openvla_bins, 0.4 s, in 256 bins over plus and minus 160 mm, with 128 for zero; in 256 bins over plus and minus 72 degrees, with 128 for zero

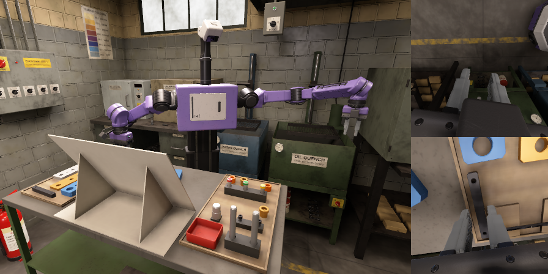R -389 95 1021, 0 95 31, -93 -11 35, 26. L 689 -22 1016, 0 95 30, -83 -17 54, 31. Base. Camera 453, -1 -95 -30

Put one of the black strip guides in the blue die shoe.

128 142 133 128 128 128 71 128 128 128 128 128 128 84 128 128 128
